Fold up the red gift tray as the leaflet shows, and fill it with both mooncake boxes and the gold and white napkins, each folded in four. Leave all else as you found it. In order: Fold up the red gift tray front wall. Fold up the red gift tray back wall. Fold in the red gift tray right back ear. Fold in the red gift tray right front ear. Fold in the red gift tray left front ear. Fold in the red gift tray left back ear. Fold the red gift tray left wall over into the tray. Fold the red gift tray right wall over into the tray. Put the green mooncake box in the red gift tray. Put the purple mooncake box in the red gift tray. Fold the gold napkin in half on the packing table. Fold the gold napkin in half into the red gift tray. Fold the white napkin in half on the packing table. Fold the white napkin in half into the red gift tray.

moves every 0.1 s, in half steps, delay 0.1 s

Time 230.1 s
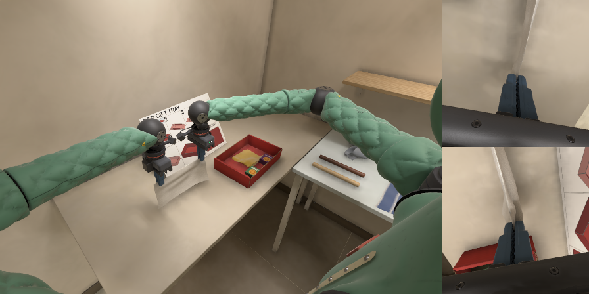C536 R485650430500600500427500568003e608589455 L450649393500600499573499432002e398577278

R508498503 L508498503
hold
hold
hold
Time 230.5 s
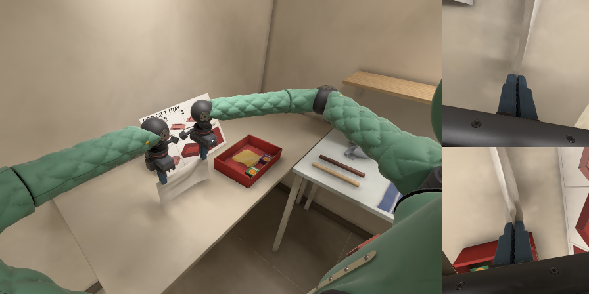C536 R486650431501600500427500568003e610589456 L452649394500600499573499431002e399577281

hold
hold
R500498498 L500498498
hold
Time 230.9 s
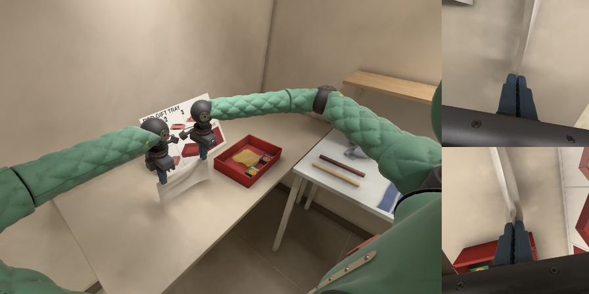C536 R486650431501600500427500568003e610589456 L452649394500600499573499431002e399577281

hold
R502498500
hold
hold
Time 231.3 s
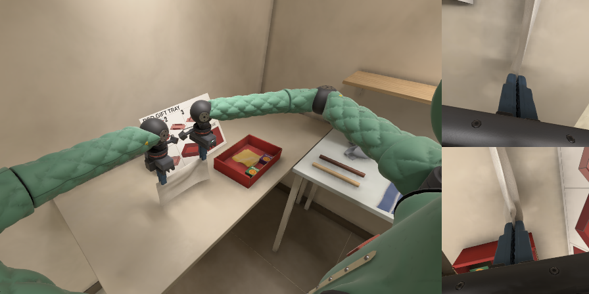C536 R486650431501600500427500568003e610589455 L451649394500600499573499431002e399577281

hold
hold
R502502502511498511500 L500502502511500513500
R500508504522498524500 L498508504520500524500
R504512500528500528500 L502512500526500528500
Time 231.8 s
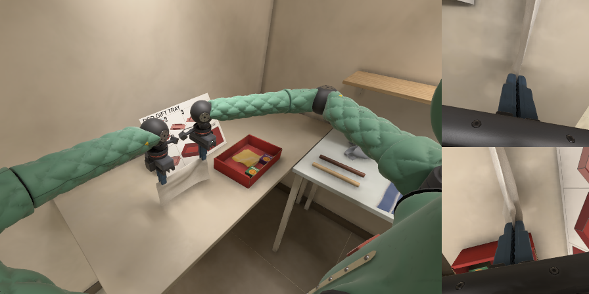C536 R486650432498600503426497568003e611589456 L451650394497600502573503432002e399577280

R508514495526500530500 L506514495526500528500
R515516485524500528500 L515516487526500528500
R526518478524500526500e538522501 L524516478524500528500e500508502
R532516473522500524500e538518501 L531516470522500524500e500510502
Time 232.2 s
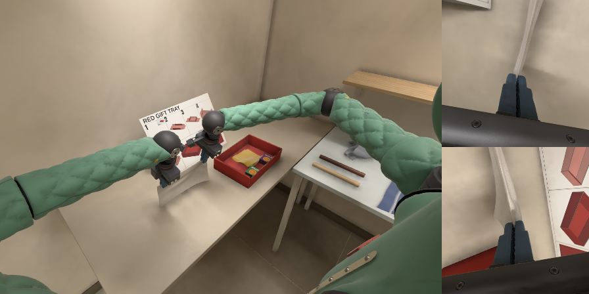C536 R487654431478595521430470564003e620592456 L452653393478596520570529435002e398578278

R537518469520500522500 L535518467520500522500e500518504
R539526465518500522500 L539526465518500522500e499526510
R539532465518500520500 L539534465516500519500e501530516
R541540465515500517500 L541538463515500517500e504538522
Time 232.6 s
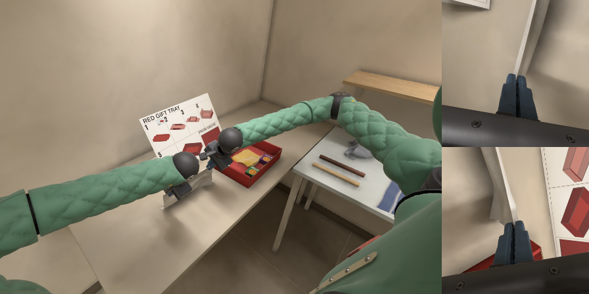C536 R494658425463586534436450558003e628596456 L459658387463587533563550440002e398580278

R541540465513500515500 L541540461513500515500
R541542463511500511500 L539540463511500513500
R541540461509500507500 L539540461507498509500e506536525
R541538463 L539540461504498504500e506536523
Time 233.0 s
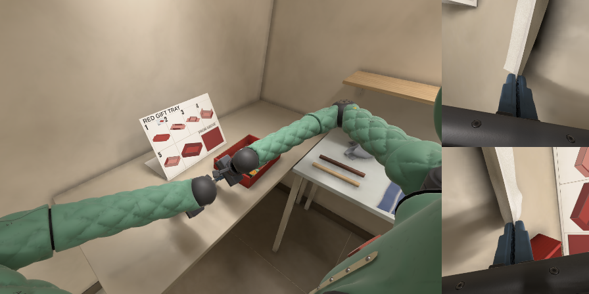C536 R502667418454578542442438553003e635604455 L467666380454579542557562446002e398588281

R541538463 L539538461502500502500e508536521
R539534463 L539534461e507536517
R537530465 L535528463e507528517
R533518471 L531518468
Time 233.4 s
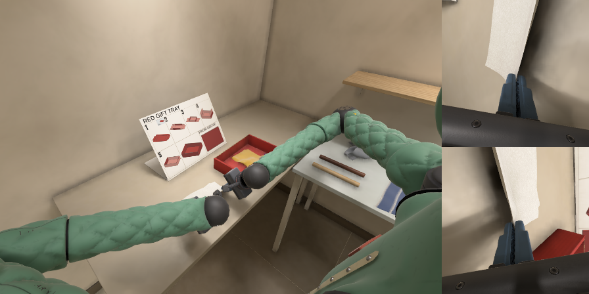C536 R510675410453577544443436552003e638610454 L475674372453577543556564447002e400594285

R528510476 L526510474
R517504485 L515504483
hold
hold
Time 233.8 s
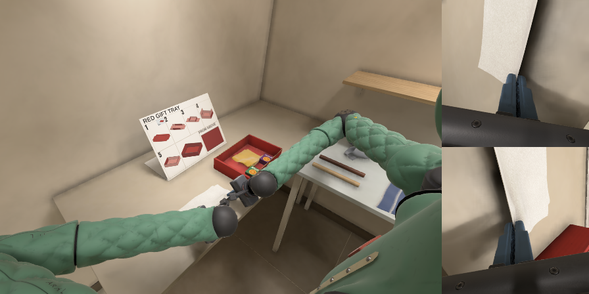C536 R515678405453577544443436552003e641613453 L480677367453577543556564447002e401598288

hold
R502494500496502496514 L500494498494500496515
R504488498491502489530 L502490496489500489530
R508484495483500483500 L505486492483500483500
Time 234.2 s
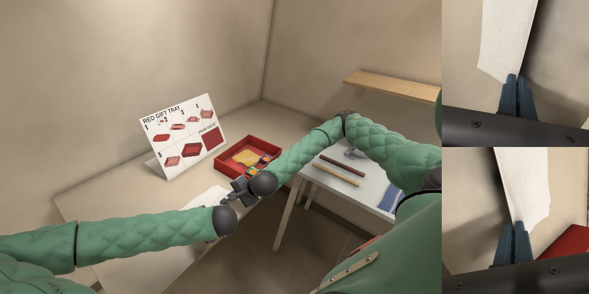C536 R515678405455578543442438553007e641613453 L480677367455579541557561446002e401598287

R511482489478500476527e485462507 L509484489480500476534
R511474489476500472500e481458508 L509474491476500474500
R509460489474502474506e479456506 L504460494474498472506
R509438489479514486500e490464505 L491440509478490470500
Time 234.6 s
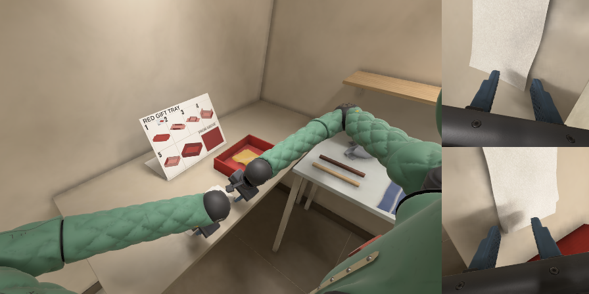C536 R517674403469590530434457561050e639606455 L482673365468590528566543438050e399593283

R509426491486524499500e500470504 L476428522484484473500
R504446494492520503500e502482502 L480446518491486483500
R502478496 L491478507497494494500
R502496498500502500500 L500498500
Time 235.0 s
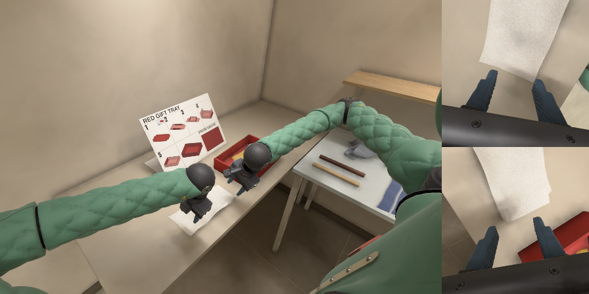C536 R519663402474593524441465573050e638599455 L479662368481597517576526440050e397586277

R500498500
hold
hold
Re498492502
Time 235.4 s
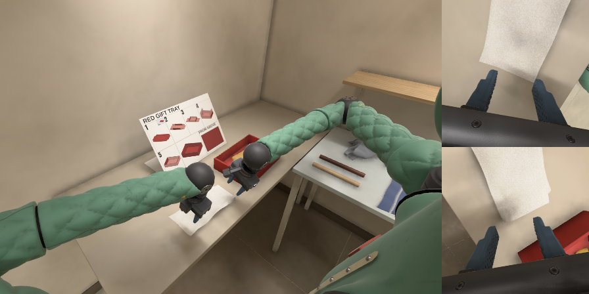C536 R519663402474593525441465573050e638599455 L478663369481597517576525440050e397586277

Re494472503
Re488456503
Re486448503
hold
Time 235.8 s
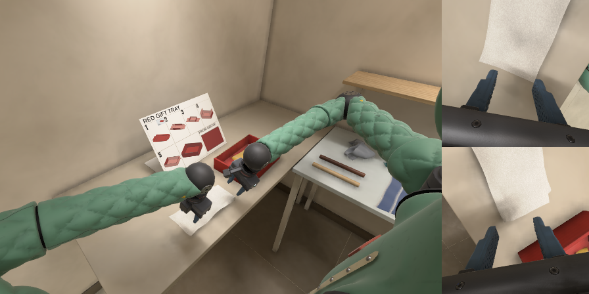C536 R519663402474593525441464573050e637594456 L478663369481597517576525440050e397586277

Re486444501 Le500504504
Re480430500
Re478430498
Re484448499
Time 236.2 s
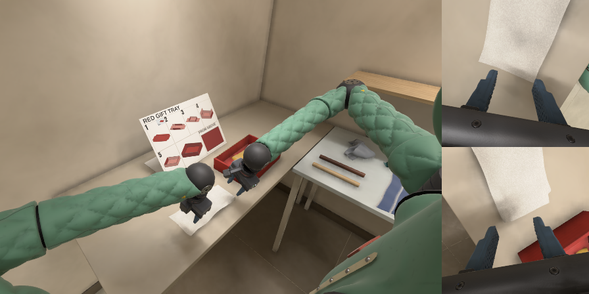C536 R519663402474593525441464573050e634582456 L478663369481597517576525440050e397585277

hold
hold
hold
R498498494496514506500 L495498508498486498500
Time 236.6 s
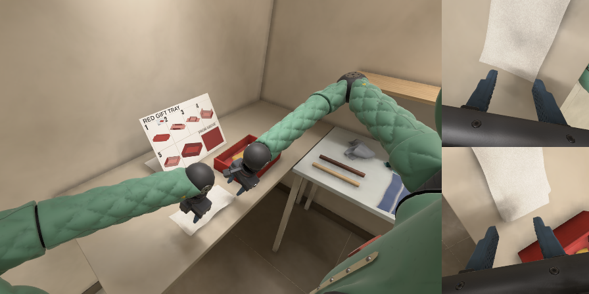C536 R519663402474593525441465573050e632575456 L478663369481597517576525440050e397585277

R495498490493526509500 L491500515498470494500
R493500487491534511500e490520503 L488500521499462492500
R493500487491532511504 L488500519499462492504
R493500487491532511500 L490500519498464494500
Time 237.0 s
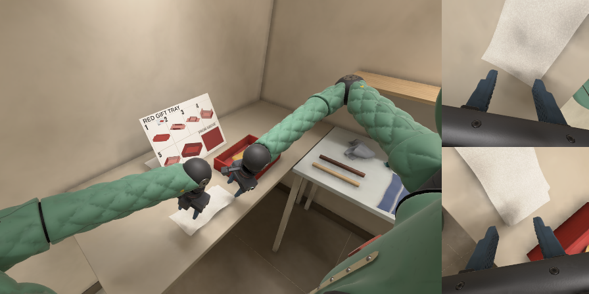C536 R517663401473593525457465584050e632578456 L476663372482598512588521457050e398586279

R491500487491534513500 L492500521498462494500
R489500487491534513500 L494500522498462494500
R491502485491534511500 L496500522499462492500
R489502485491534511500 L498502522501462492500
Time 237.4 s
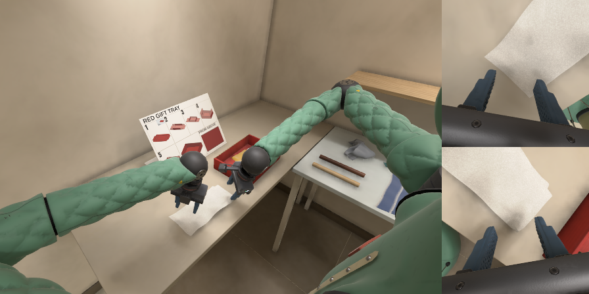C536 R515663398471592526481468593054e630583456 L475664376484599506597516481054e399589282

R485502485491532511500e482526501 L498502524500462494500e504512520
R483504485491532513500e480526500 L500504524498462494503e506510525
R483504485491532513500e476528498 L504502524499464492500
R483504485491534511500 L506502525499462492500
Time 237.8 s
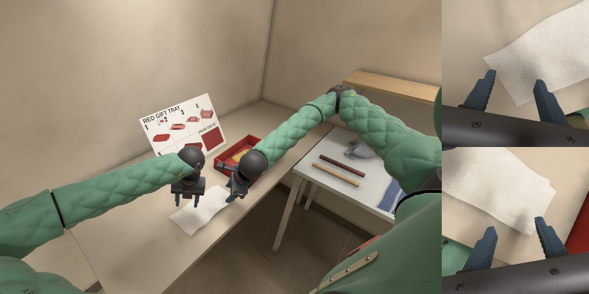C536 R512665395469591526506474596054e626588457 L474665382489599502599511508057e400591286

R483504485489534511500 L506506525498462494497
R479504482491532511500 L508506527498464494500
R479504482491532511500 L510504527498464494500
R477506482491532513500 L512506527499464492500
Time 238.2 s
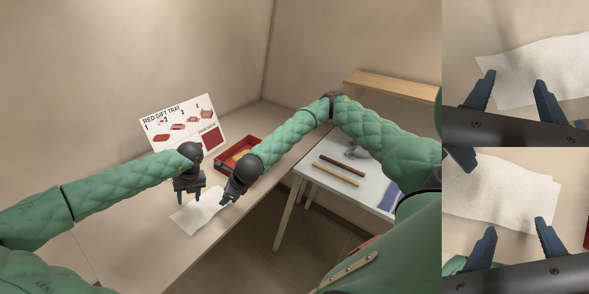C536 R508666392469591528531482593054e621594456 L476666388494600498594506534054e401594290

R476506480491534513504e466532495 L514506529499462492500
R475506482491534511500 L516506529500462494500
R473506482491532511500 L516506529500462494505
R473508482491532511500 L518508530499462492500e513516531
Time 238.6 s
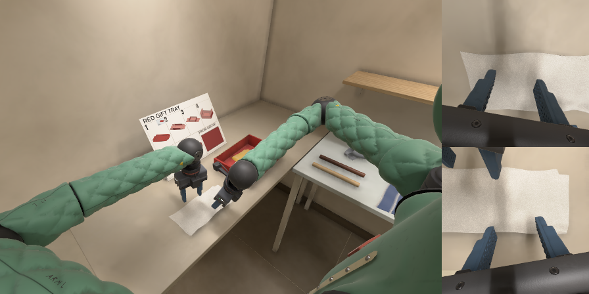C536 R503668389468590529554492584058e614600455 L478668394500600496581502558054e403597295

R475510484491530511500 L518510530499466492500e514518529
R481528488495520508500 L516526521500478496497
R487542493 L515546509
R493546493 L512546501
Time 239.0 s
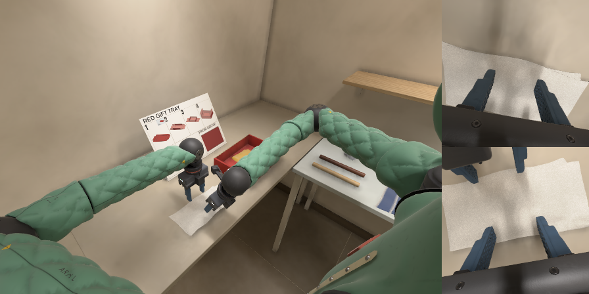C536 R498673386468590531568499574058e608608454 L481673399505600496569500573056e405601300

R496534498500500502503 L508534499
R500524500e500514496 L502522498
R502516498500500500500 L502514498
R500508498500500500495 L502508498
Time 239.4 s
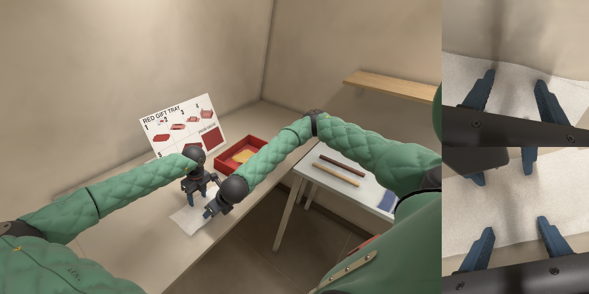C536 R497680386467589531568500574061e607613453 L483680399505600496569500573056e406605301

hold
R502500500500500500494
R502500500500500500490 L500500500500500500490
L500500500500500500490
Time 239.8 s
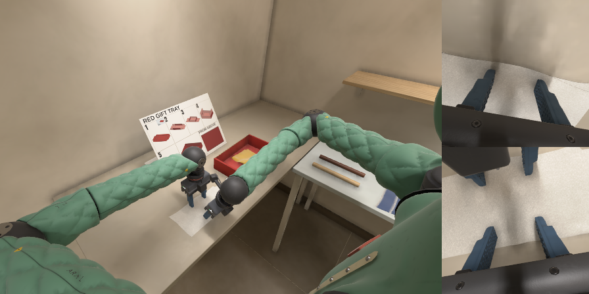C536 R497680386467589530568500573047e607613452 L483680399504600496569500573056e406606301

L502500498500500500490
L502500498
hold
hold
R500500498500500500506
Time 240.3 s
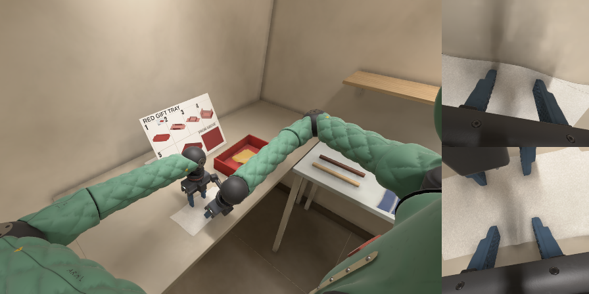C536 R497680386467589530568500573047e607614452 L483680399504600496569500573046e406606301

hold
R502500498500500500495 L500500498500500500495
hold
hold
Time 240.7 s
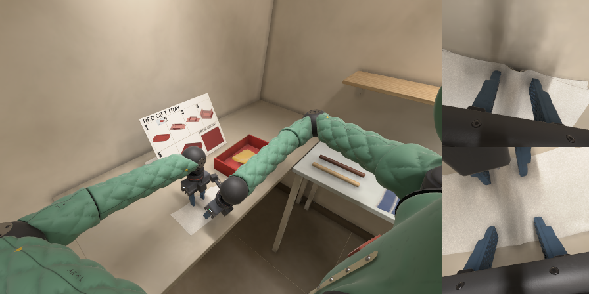C536 R497680386467589530568500573053e607614452 L483680399504600496569500573042e406606301

L502500498
R500500498500500498492 L502500498500500500492
hold
hold
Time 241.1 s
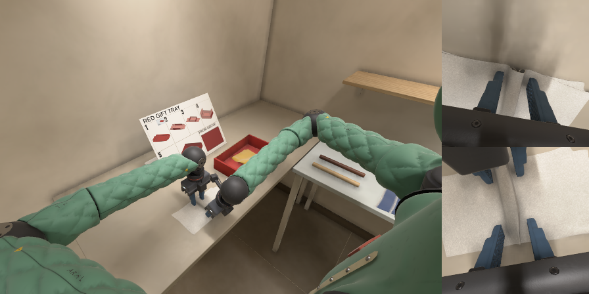C536 R497680386467589531568500573034e607614452 L483680399504600496569500573034e406606301

hold
R502500500500500500494 L502500498500500498493
hold
L500500498
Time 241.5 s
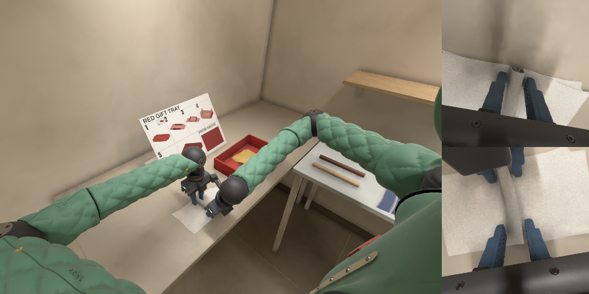C536 R497680386467590530568500573028e606613452 L483680399505600496569499573027e406606301

R500500498500500500492 L500500498500500500493
hold
R502500498500500500493 L502500498500500500493
hold
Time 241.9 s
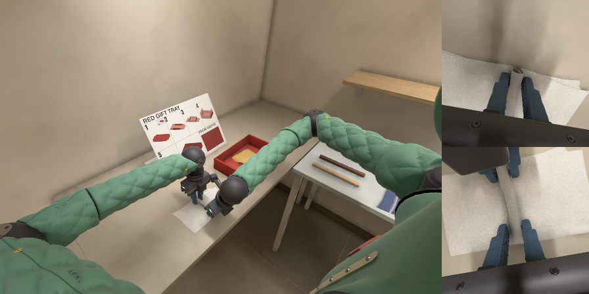C536 R497680386467589530568500573020e606614452 L483680399505600496569499573020e406606301

R502500498500500500494 L502500498500500500494
hold
R502500500500500500494 L502500498500500500494
R502500500500500500494 L502500498500500500494
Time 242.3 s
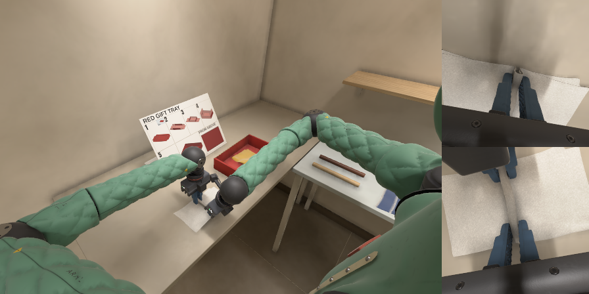C536 R497680386467589530568500573012e607614452 L483680399505600496569499573012e406606301

L500500500500500500495
hold
hold
hold
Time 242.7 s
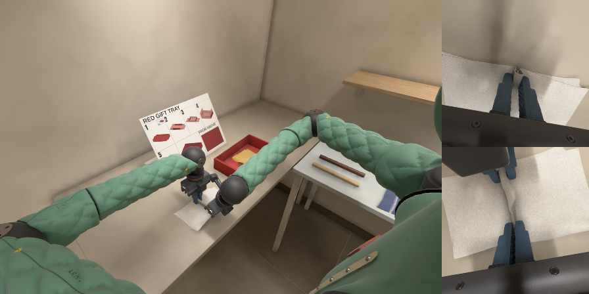C536 R497680386467589531568500573003e607614452 L483680399505600496569499573011e406606301

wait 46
R502490498 L500490498
R502478498 L500478498
R502464498 L500464500
R502454496 L502452500
R502444498e496466504 L502442500
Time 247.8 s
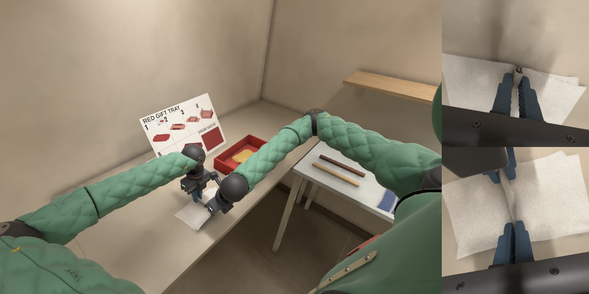C536 R497677386467589530568500573003e607612453 L483677399505600496569499573011e406605300

R502442498 L502440502
R500458500 L500456502
R502486498
hold
